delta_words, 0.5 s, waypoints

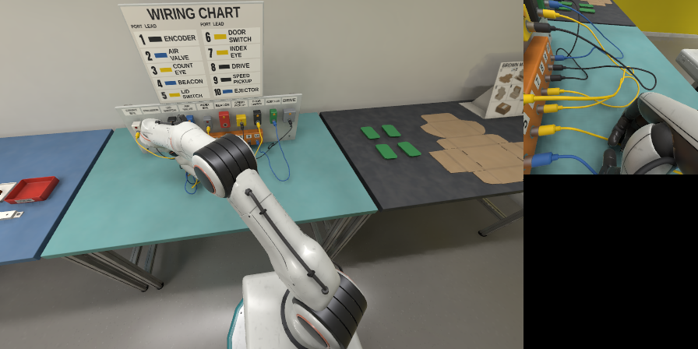R -240 649 606, -5 91 42, 90 23 -37, 0, tips 24 52 155, 26 81 156, 9 61 106, -14 57 93, -30 56 85. Base. Head -8 49. Camera 1503, 0 75 66, 100 0 0

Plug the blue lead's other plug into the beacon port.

R down 1 tipaway 0t500504500i500498501m500500500r500500500l500500500 B500500500 E501500
